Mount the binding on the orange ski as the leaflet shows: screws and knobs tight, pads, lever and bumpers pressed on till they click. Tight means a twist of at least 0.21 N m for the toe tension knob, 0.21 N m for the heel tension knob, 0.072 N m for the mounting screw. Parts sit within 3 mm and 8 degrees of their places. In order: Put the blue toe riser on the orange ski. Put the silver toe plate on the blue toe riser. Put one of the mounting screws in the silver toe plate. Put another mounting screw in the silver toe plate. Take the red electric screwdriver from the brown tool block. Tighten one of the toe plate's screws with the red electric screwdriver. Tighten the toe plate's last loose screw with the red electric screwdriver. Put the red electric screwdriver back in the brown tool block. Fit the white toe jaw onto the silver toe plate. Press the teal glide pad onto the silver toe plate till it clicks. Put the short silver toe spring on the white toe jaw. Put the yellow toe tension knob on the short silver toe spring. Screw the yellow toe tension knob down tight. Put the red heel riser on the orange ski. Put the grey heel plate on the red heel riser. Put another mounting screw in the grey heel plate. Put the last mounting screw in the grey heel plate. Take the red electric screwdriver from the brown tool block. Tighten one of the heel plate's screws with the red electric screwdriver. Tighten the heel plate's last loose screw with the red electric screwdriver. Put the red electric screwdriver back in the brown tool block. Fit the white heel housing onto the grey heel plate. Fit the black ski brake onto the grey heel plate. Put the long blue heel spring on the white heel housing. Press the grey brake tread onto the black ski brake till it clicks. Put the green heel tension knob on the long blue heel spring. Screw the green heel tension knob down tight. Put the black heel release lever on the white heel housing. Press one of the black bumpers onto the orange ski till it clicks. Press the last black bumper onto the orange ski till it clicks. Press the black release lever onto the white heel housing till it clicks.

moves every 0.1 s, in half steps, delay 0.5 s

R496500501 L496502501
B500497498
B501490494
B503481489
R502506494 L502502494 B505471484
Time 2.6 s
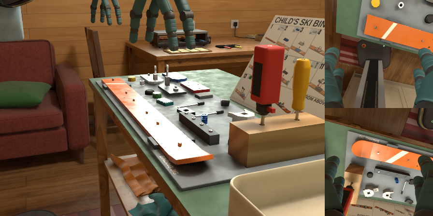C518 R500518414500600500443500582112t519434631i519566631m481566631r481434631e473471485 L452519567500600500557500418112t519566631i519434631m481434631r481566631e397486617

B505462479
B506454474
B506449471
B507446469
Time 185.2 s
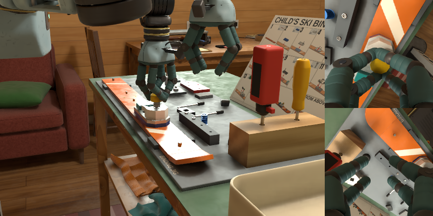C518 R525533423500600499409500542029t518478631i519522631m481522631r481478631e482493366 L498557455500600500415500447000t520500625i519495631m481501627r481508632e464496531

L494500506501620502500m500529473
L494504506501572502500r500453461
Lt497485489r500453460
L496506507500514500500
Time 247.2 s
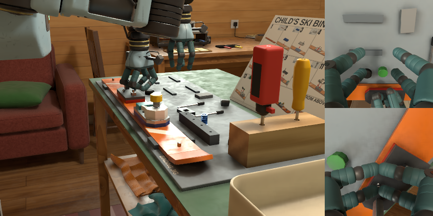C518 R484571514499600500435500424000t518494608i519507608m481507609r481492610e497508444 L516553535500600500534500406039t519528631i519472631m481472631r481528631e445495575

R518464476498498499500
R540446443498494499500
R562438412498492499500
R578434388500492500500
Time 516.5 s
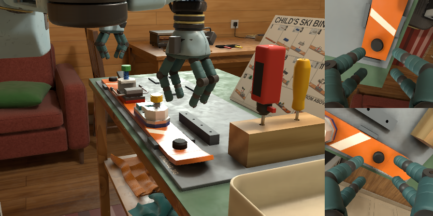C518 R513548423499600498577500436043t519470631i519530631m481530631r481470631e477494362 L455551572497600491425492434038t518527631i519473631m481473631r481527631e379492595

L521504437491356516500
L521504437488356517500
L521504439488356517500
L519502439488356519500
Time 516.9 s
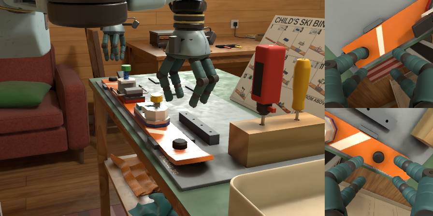C518 R513548423498600498577500436043t519470631i519530631m481530631r481470631e477494362 L459551561500599488500488401038t518527631i519473631m481473631r481527631e384495596

L521502439485356521500
L521502439485362521500
L518504449486380519500
L512504460489404515500e577518494
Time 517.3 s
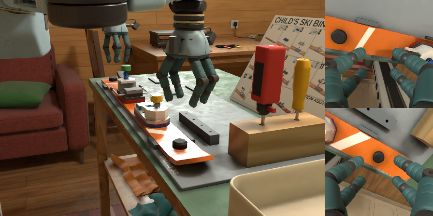C518 R513548423499600498577500436043t519470631i519530631m481530631r481470631e477494362 L462551552503599485563487423038t518527631i519473631m481473631r481527631e388496596

L508504475493436510500e566512495
hold
hold
hold
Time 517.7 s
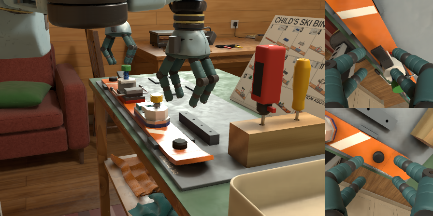C518 R513548423499600498577500436043t519470631i519530631m481530631r481470631e477494362 L466550542505598482599493489038t518527631i519473631m481473631r481527631e394499597

hold
L497502503498500499500
hold
hold
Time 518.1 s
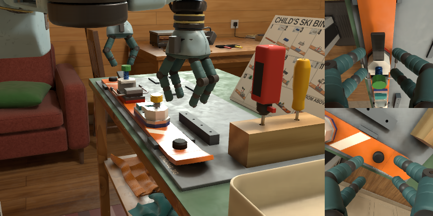C518 R513548423499600498577500436043t519470631i519530631m481530631r481470631e477494362 L468551537507598480595500531038t518527631i519473631m481473631r481527631e398500596

L498518501508502502500
L498534499515504505500
L498550499517504505500
L498556499513504504500
L498552501
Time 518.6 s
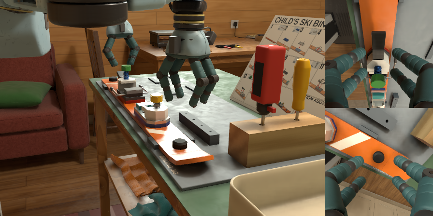C518 R513548423498600498577500436043t519470631i519530631m481530631r481470631e477494362 L468550536507598480594500533038t518527631i519473631m481473631r481527631e398500596

L498544501
L497530503
L497518503
hold
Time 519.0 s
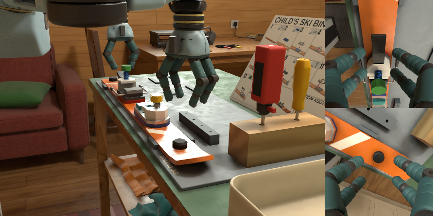C518 R513548423499600498577500436043t519470631i519530631m481530631r481470631e477494362 L468554536505599485595500532038t518527631i519473631m481473631r481527631e402501596

Lt500494500i500506500m500506500r500494500
Lt500488500i500512500m500512500r500488500
Lt500488500i500512500m500513500r500488500
Lt500497499i500505499m500506499r500494499
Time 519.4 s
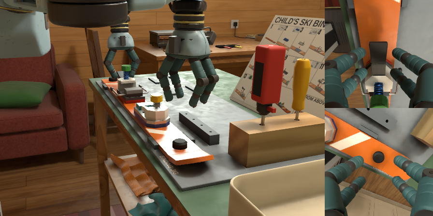C518 R513548423499600498577500436043t519470631i519530631m481530631r481470631e477494362 L468561536504599489595500531038t518527631i519473631m481473631r481527631e404504595

Lt500488494i500520491m500520491r500480491
Lt500477488i500536479m500536479r500465479
Lt500470483i500543470m500543469r500457470
Lt500472484
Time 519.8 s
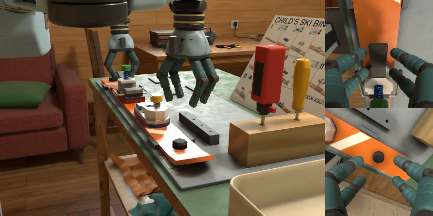C518 R513548423499600498577500436043t519470631i519530631m481530631r481470631e477494362 L468562536504599489595499531024t518520631i519479631m481480631r481520631e403504595

Lr500459471
Lt500473485
hold
hold
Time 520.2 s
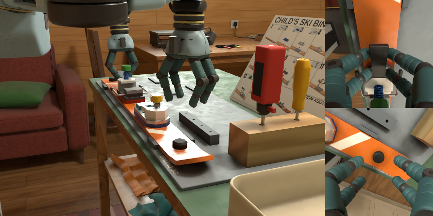C518 R513548423498600498577500436043t519470631i519530631m481530631r481470631e477494362 L468562536504599489595499531017t518516630i519483630m481483631r481517630e403504595

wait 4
L497500503507498504500
L498498501515496507500
L498494499520496508500
L498492501519496506500
L496488507513498504500
L492484514
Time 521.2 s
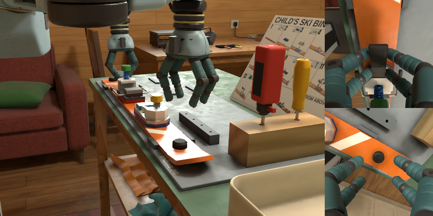C518 R513548423499600498577500436043t519470631i519530631m481530631r481470631e477494362 L468562536504599489595499531017t518516629i519483630m481483631r481516630e403504595

L487486528
L485490535
L488496532
hold
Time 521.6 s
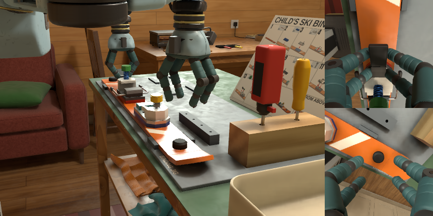C518 R513548423499600498577500436043t519470631i519530631m481530631r481470631e477494362 L468561536501600497594500533017t518516629i519483630m481483631r481516630e408505594

hold
L496502505
hold
Lt500474486m500542469
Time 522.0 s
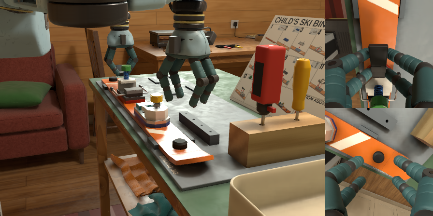C518 R513548423499600498577500436043t519470631i519530631m481530631r481470631e477494362 L467558540500600501594499533017t518516629i519483630m481483631r481516630e406503595

L498504501
L502504492498500501500
L505506483496500501500
L508506475494502500500
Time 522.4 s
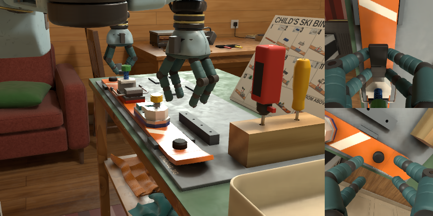C518 R513548423498600498577500436043t519470631i519530631m481530631r481470631e477494362 L466557541500600501594499533017t518516629i519483630m481483631r481516630e405503595

L508506475
L505508483
L502512492496500499500
L499514498
L498516501
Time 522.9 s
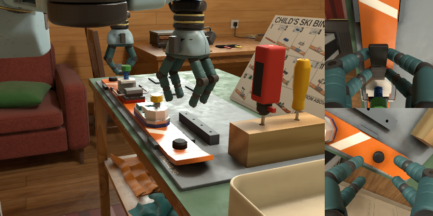C518 R513548423499600498577500436043t519470631i519530631m481530631r481470631e477494362 L467558539500600500594500533017t518516629i519483630m481483631r481516630e406503595

L497516503
L497518503
hold
hold
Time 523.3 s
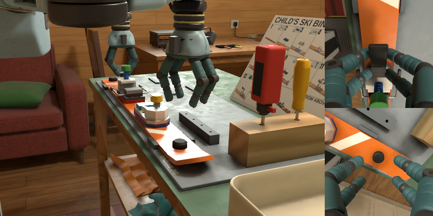C518 R513548423499600498577500436043t519470631i519530631m481530631r481470631e477494362 L468559536500600498595501533017t518516629i519483630m481483631r481516630e409504594

L497508503
hold
L497506503
hold
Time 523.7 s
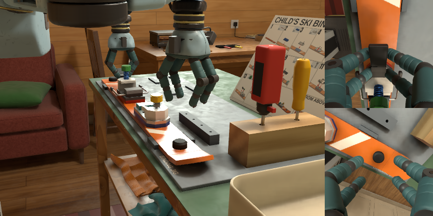C518 R513548423499600498577500436043t519470631i519530631m481530631r481470631e477494362 L468560536500600497595500533017t518516629i519483630m481483631r481516630e408505594

hold
L497506503
L497510503
L497512503
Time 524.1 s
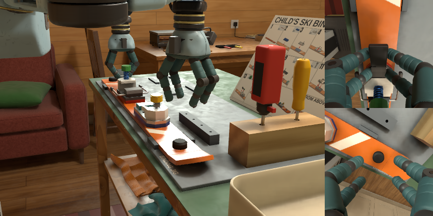C518 R513548423498600498577500436043t519470631i519530631m481530631r481470631e477494362 L468561536500600497594500533017t518516629i519483630m481483631r481516630e408505594

L497514503t500474487i500542470m500542468
L497514503
L497514503
L497514503
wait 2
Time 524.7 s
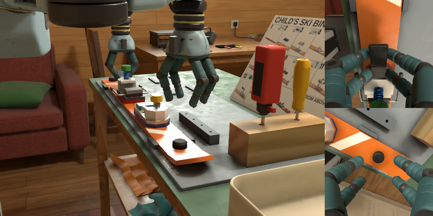C518 R513548423499600498577500436043t519470631i519530631m481530631r481470631e477494362 L468562536500600497594500533017t518516629i519483630m481483631r481516630e409506594

L496510505
L496506505
L496502505
L496498505
hold
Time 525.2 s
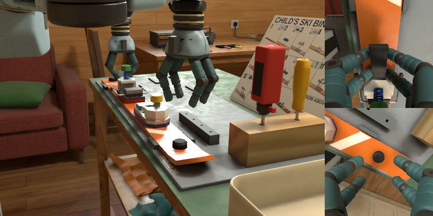C518 R513548423499600498577500436043t519470631i519530631m481530631r481470631e477494362 L468562536501600497594500533017t518516629i519483630m481484630r481516630e409506594

L497498503
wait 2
L497502503
Lt500480491i500534480m500534479r500466480
L497504503t500493498i500513495m500513495r500487495
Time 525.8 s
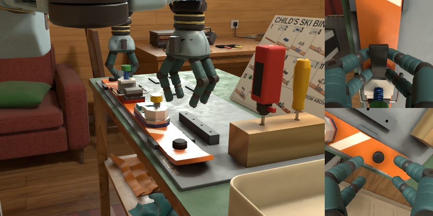C518 R513548423498600498577500436043t519470631i519530631m481530631r481470631e477494362 L468562536500600497595501533017t518516629i519483630m481484630r481517630e409506594

Lt500501500i500499500m500499500r500501500
Lt500503500i500497500m500497500r500503500
Lt500505500i500495500m500495500r500505500
Lt500511500i500490500m500489500r500511500
Lt500511501i500490500
Lt500506501i500493500m500493500r500507500
hold
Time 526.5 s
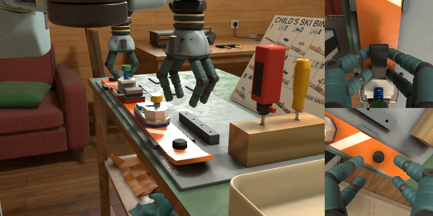C518 R513548423499600498577500436043t519470631i519530631m481530631r481470631e477494362 L468562536500600497594500533021t518519630i519481631m481481631r481519631e409506594

hold
hold
hold
hold
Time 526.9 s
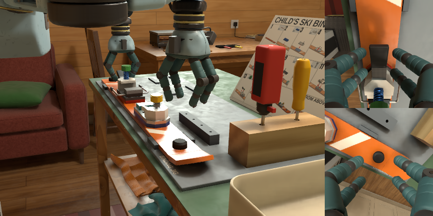C518 R513548423499600498577500436043t519470631i519530631m481530631r481470631e477494362 L468562536500600497594500533040t518529630i519473631m481473631r481528631e409506594

hold
L497500503
L497486503
L498468506
L497450510e546482493
L493438515
L489428524
L487422529
L486428531499500502500
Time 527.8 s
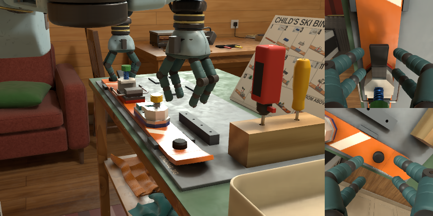C518 R513548423498600498577500436043t519470631i519530631m481530631r481470631e477494362 L468562536500600497594501533041t518529631i519471631m481471631r481529631e409506594

L489442530
L491462522
hold
hold
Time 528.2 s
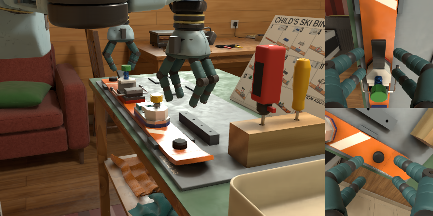C518 R513548423498600498577500436043t519470631i519530631m481530631r481470631e477494362 L467552537501600497594500533041t518529631i519471631m481471631r481529631e407502595

hold
hold
hold
hold
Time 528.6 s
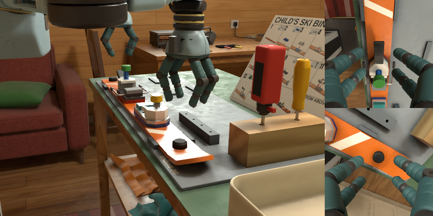C518 R513548423498600498577500436043t519470631i519530631m481530631r481470631e477494362 L466541542500600498594500533041t518529631i519471631m481471631r481529631e404497596

hold
hold
hold
hold
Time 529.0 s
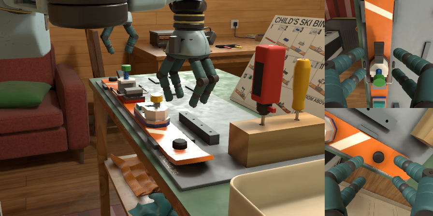C518 R513548423498600498577500436043t519470631i519530631m481530631r481470631e477494362 L466541542500600498594501533041t518529631i519471631m481471631r481529631e404497596

hold
hold
hold
hold
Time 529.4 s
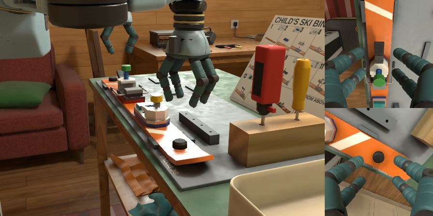C518 R513548423499600498577500436043t519470631i519530631m481530631r481470631e477494362 L466541542500600498594501533041t518529631i519471631m481471631r481529631e404497596

hold
hold
hold
hold
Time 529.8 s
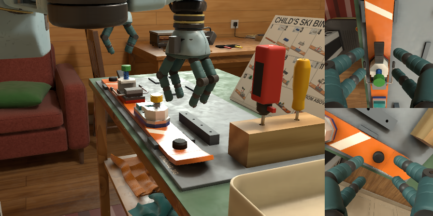C518 R513548423498600498577500436043t519470631i519530631m481530631r481470631e477494362 L466541542500600498594501533041t518529631i519471631m481471631r481529631e404497596

done
